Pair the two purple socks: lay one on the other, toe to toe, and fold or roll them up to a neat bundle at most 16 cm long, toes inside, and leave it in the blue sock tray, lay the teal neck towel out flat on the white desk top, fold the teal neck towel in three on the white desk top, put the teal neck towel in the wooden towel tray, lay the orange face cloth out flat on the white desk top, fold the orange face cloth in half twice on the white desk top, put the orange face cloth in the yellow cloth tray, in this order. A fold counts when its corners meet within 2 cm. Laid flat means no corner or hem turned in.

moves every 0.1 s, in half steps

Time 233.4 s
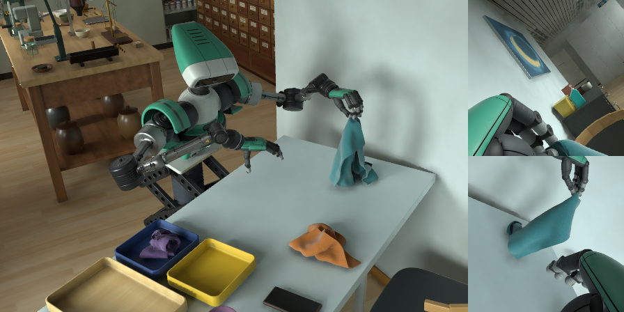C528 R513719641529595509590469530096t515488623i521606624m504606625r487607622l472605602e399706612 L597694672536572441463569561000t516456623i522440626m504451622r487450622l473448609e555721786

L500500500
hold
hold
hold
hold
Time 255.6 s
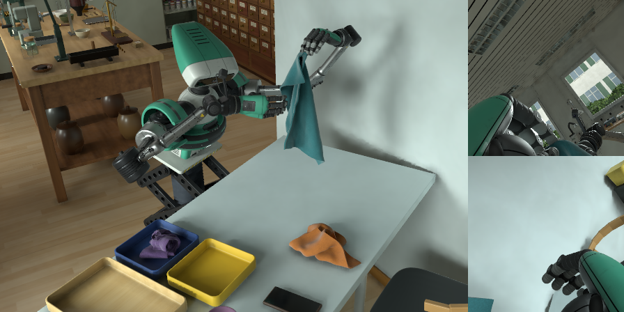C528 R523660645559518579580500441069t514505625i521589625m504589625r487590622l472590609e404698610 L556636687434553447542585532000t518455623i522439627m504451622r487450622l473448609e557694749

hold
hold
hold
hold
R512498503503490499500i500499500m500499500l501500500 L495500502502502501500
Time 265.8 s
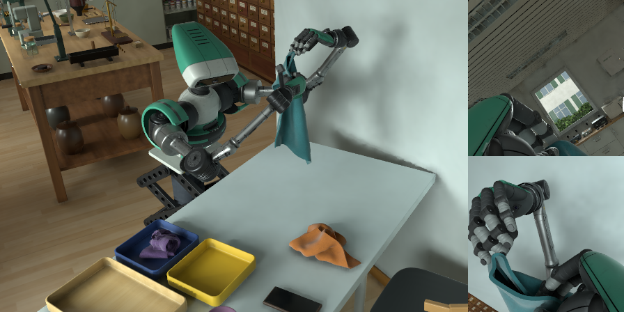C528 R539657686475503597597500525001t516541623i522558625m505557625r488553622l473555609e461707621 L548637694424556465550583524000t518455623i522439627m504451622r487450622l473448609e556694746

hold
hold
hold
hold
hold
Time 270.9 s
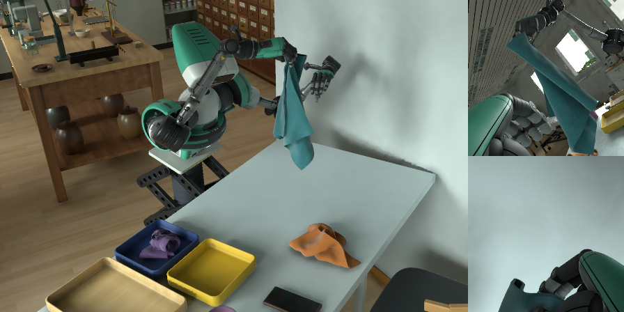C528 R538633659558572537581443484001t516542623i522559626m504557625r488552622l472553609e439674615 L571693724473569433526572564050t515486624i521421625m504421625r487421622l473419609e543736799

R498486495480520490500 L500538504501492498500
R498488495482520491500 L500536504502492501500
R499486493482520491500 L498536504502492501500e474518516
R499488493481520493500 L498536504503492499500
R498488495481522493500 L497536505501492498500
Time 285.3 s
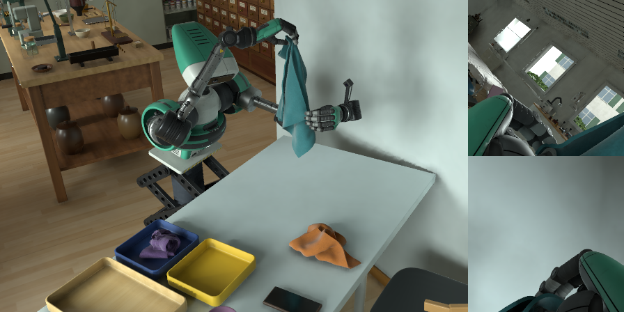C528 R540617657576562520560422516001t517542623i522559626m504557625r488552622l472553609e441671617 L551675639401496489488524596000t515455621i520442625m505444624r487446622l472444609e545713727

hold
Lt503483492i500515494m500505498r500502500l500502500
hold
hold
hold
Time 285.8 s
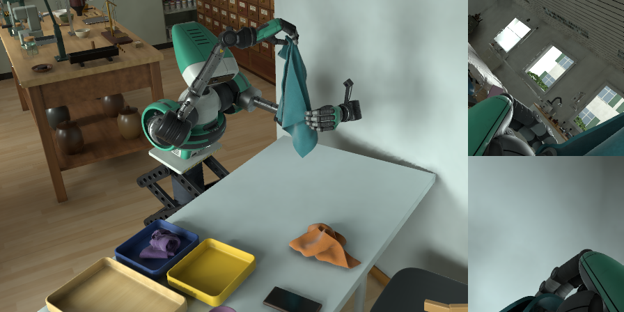C528 R540617657576562520560422516001t517542623i522559626m504557625r488552622l472553609e441671617 L551675639401496489488524596000t516455621i521442625m505444624r487448622l472446609e545713727

Lm500506498
Rt500516493i499487495m500495497
Rt500512495i499489496m500496498 Li499516494
Rt500509497i499490497 Lt502482492
Rt499507498i499491497m501497499 Lr500501500
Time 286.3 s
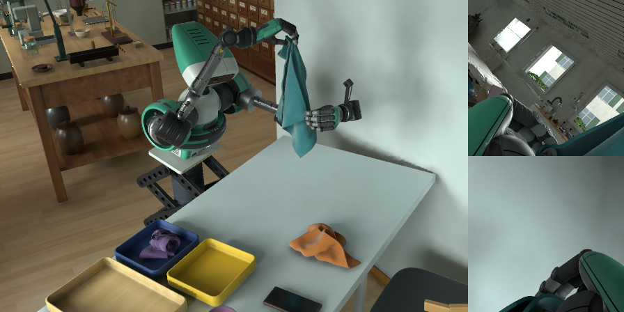C528 R540617657576562520560422516002t517541623i521559626m504557625r488552622l472553609e441671617 L551675639401496489488524596000t516455621i521443625m504445625r487448622l472446609e545713727

Rt499506498i499492497 Ll500501500
Rt499506498 Lm500506497
Rt499505499i500493498 Lt503481491i499517494
Rm500498499 L505498507501496498500
Rt499505499i500494498 L519494516500492496500r500501500e515502520
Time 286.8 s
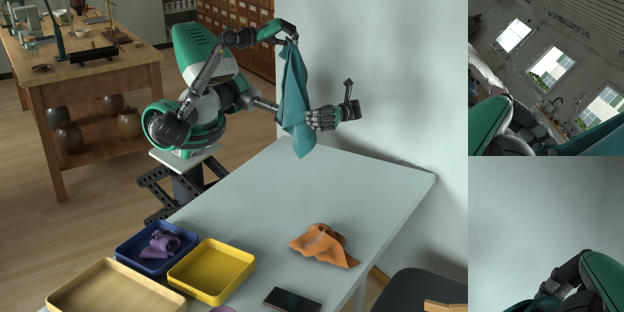C528 R540617657576562520560422516003t516540624i522558626m504557625r488552622l472553609e441671617 L552675640401497487487524596000t516455622i521443626m504445625r487449622l472447609e545713728

Ri499494498m500498499r500499500l500499500 L529492523500490496500i499517493m501507497l500501500
Rt500506498 L532488526500490496500
L528490529502488496500
L528490529503488495500t503480490
L525490530501488494500
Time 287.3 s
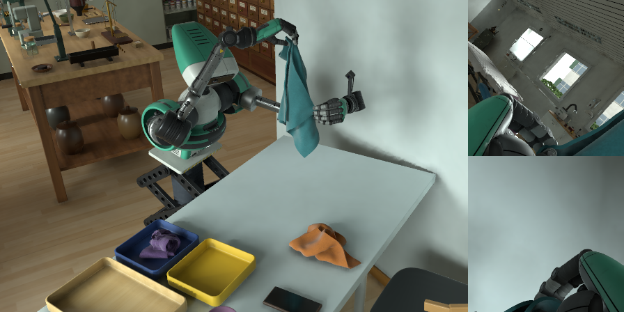C528 R540617657576562520560422516003t515540624i521558626m504556625r488551622l472552609e441671617 L560673646403501478479524595000t515455622i520443626m505445625r487450622l472448609e549715735

Rt500505498 L527488531500488496500
L525490532500488496500
L522490533503490495500
L517486533503490495500
L517486533500490496500
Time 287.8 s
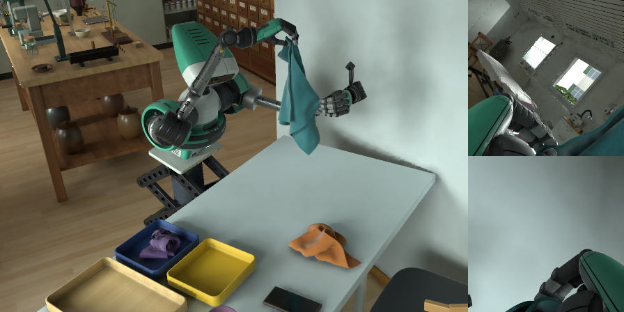C528 R540617657576562520560422516003t515539624i521557626m504556625r488551622l472552609e441671617 L566670654405506468470524593000t515455622i520443626m505445625r487450622l472448609e552716742

L517488535500488496500
L516490536502488496500e514506540
L515488538503490495500
L513486537502490496500
L508488529502492496500
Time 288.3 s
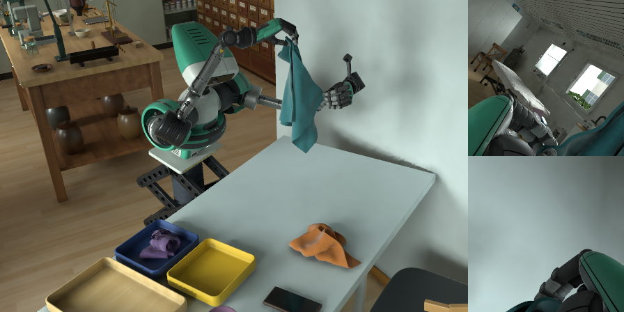C528 R540617657576562520560422516003t515539624i521557626m504556625r488551622l472552609e441671617 L570668662409510459462524590000t515455622i520443626m505445625r487450622l472448609e555718751

L504494515
hold
hold
hold
hold
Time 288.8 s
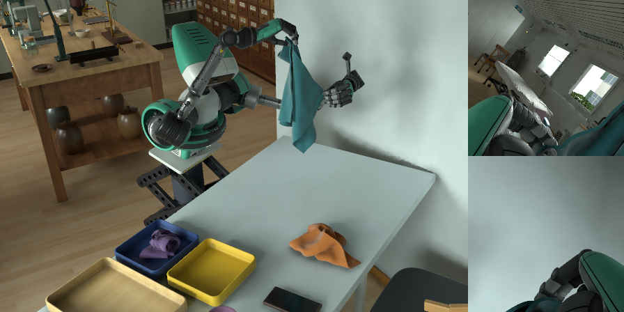C528 R540617657576562520560422516003t515539624i521557626m504556625r488551622l472552609e441671617 L570667663410510459462524589000t515455622i520443626m505445625r487450622l472448609e556718753

L500500500
L502504501
L504508502
L506512501
L506512501
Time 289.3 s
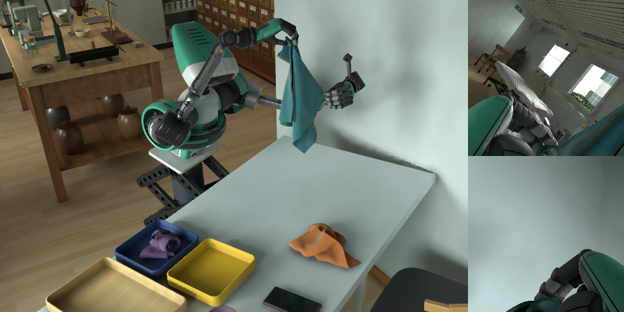C528 R540617657576562520560422516003t515539624i521557626m504556625r488551622l472552609e441671617 L571669663410510459462524589000t515455622i520443626m505445625r487450622l472448609e555719753

L504510500
L504510500
L504510500
L504510500498500499500
L504510500
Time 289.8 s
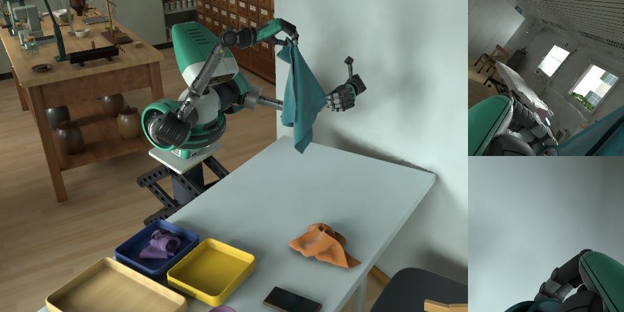C528 R540617657576562520560422516003t515539624i521557626m504556625r488551622l472552609e441671617 L572672663410510459462525589000t515455622i520443626m505445625r487450622l472448609e555720753

L504510500
L506510501
L506510501
L506512501
L506512501
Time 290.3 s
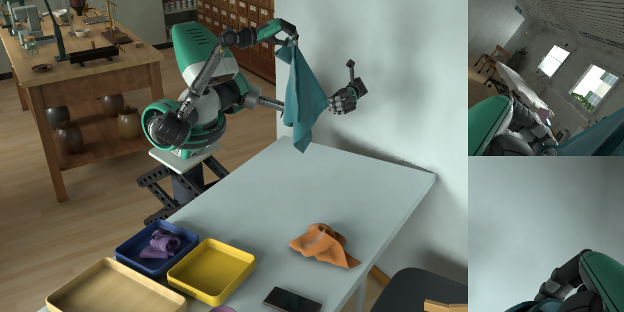C528 R540617657576562520560422516003t515538624i521557626m504556625r488551622l472552609e441671617 L574675663410510459462525589000t515455622i520443626m505445625r487450622l472448609e555721753

L505510503
L505508503
L505510503
L504508502
L502506501
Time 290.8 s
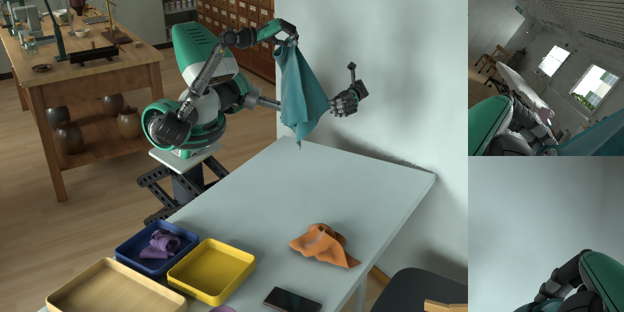C528 R540618657576562520560422516003t515538624i521556625m504556625r488551622l472552609e441671617 L575677664410510459462525589000t515455622i520443626m505446625r487450622l472448609e555721753

hold
hold
hold
hold
hold
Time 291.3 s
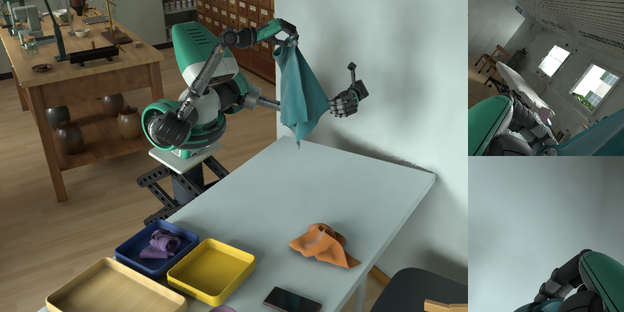C528 R540618657576562520560422516003t515538624i521556625m504556625r488551622l472552609e441671617 L575677664410510459462525589000t515455622i520443626m505446625r487450622l472448609e555721753

hold
hold
hold
hold
L502500501
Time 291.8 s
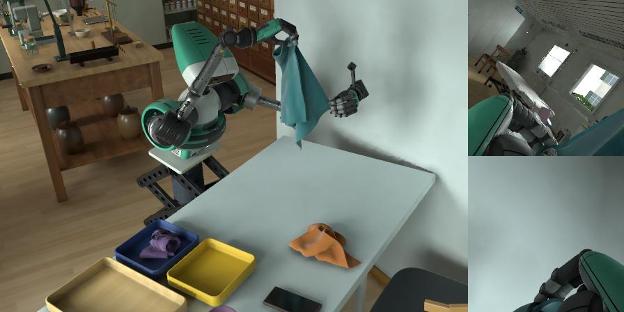C528 R540618657576562520560422516003t515538624i521556625m504556625r488551622l472552609e441671617 L575677664410510459462525589000t515455622i520443626m505446625r487450622l472448609e555721753

L504504502
L506508501
L505510503
L505510503
L505510503
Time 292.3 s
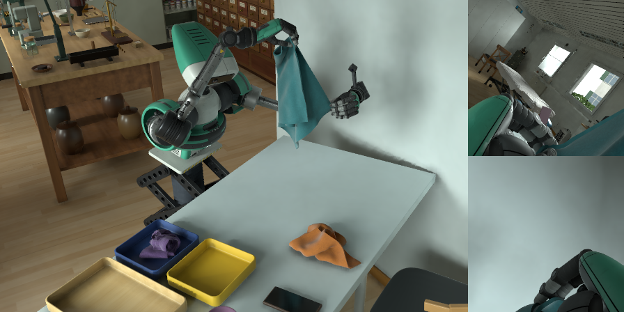C528 R540618657576562520560422516003t515538624i521556625m504556625r488551622l472552609e441671617 L576679664410510459462525589000t515455622i520443626m505446625r487450622l472448609e555722753

L507510503
L506510501499500502500
L506508501
L504508500
L506508501
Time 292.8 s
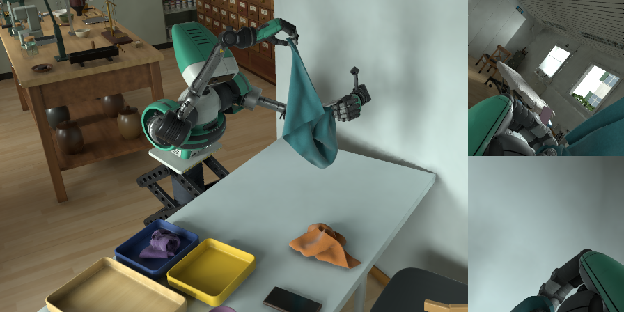C528 R540617657576562520560422516001t515539624i521555625m504555625r488551622l472552609e441671617 L578682664410510459462525589000t515455622i520443626m505445625r487450622l472448609e554722753

L505510503
L505510503
L505510503
L505508503
L505508503
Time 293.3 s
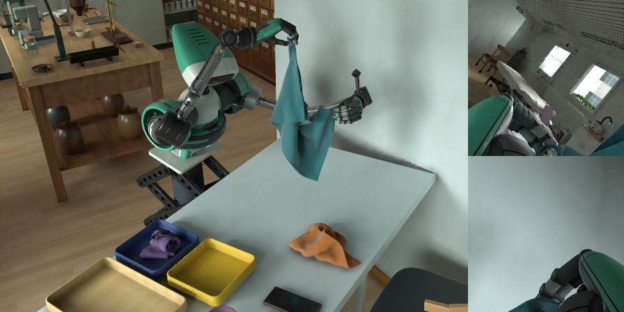C528 R540617657576562520560422516001t515539624i521555625m504555625r488551622l472552609e441671617 L580684665409510459462525589000t515455622i520443626m505445625r487450622l472448609e554723753

L505508503
L506510501
L504508502
hold
hold
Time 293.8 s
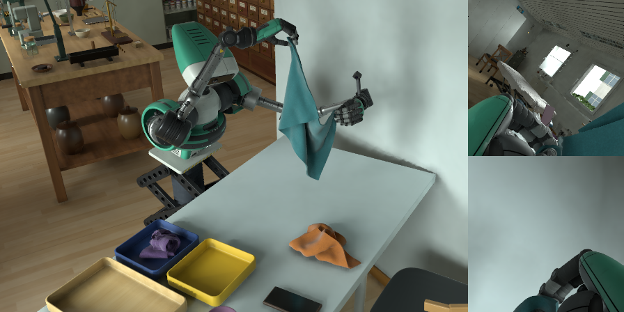C528 R540617657576562520560422516001t515539624i521555625m504555625r488551622l472552609e441671617 L581686665409509459462525589000t515455622i520443626m505445625r487450622l472448609e554723753

hold
hold
hold
hold
hold
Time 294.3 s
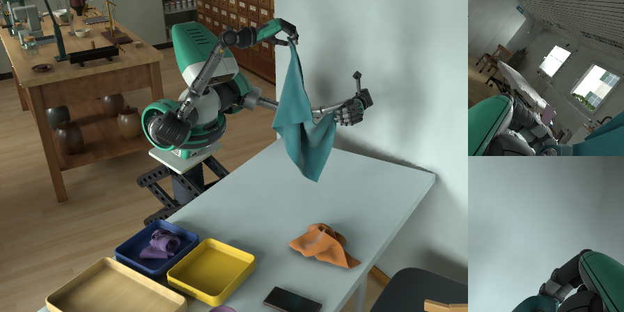C528 R540617657576562520560422516001t515539624i521555625m504555625r488551622l472552609e441671617 L581686665409510459462525589000t515455622i520443626m505445625r487450622l472448609e554723753

hold
hold
Rt501508498i500496499m500498500
Rt502517494i500492497m500496498
Rt503526489i499487495m500493497
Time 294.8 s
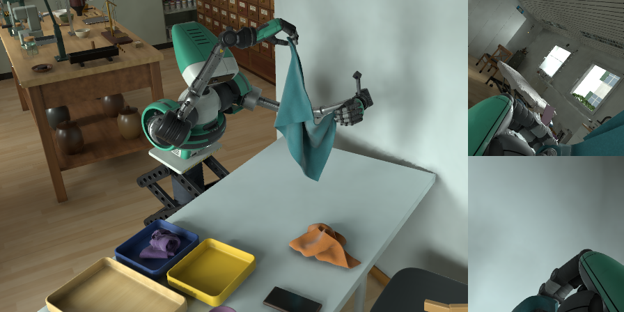C528 R540617657576562520560422516000t515540624i521555625m504555625r488551622l472552609e441671617 L581686665410510459462525589000t515455622i520443626m505445625r487450622l472448609e554723753

Rt504527487i499486494
hold
Ri499485494r500499500
hold
hold
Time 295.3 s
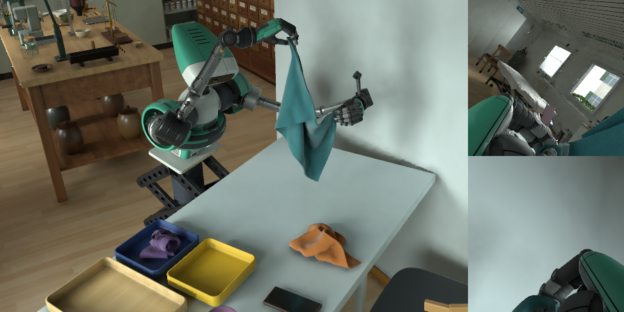C528 R540617657576562520560422516000t515542624i520555625m504554624r488550622l472552609e441671617 L581686665410510459462525589000t515455622i520443626m505445625r487450622l472448609e554723753

R496518485501504503500 L503498508503494490500
R494540471502506505500m501493497 L507496517503490479500
R492554461503508508500 L511494523503486475500
R491552463505508509500e466524483 L512494521503486475500
R492552461505508509500 L514494522505486476500
